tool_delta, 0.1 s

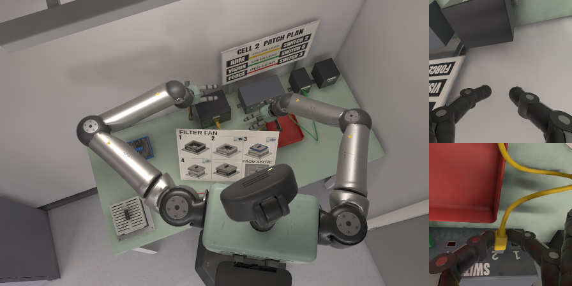R 182 1544 676, -20 94 26, -86 -4 -50, 8, tips 0 -14 144, 23 84 143, 0 12 146, -23 87 141. L -132 1316 680, 6 86 51, -100 7 0, 20, tips 0 19 144, 23 -98 133, 0 -18 147, -23 -98 133. Base. Camera 1620, -3 94 33, 100 3 0

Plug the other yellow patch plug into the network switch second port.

R501498521500500500492t500519490i500505497m500469483r500500500 L500500500500500500501t500500500i500495495m500500500r500496496 B500500500
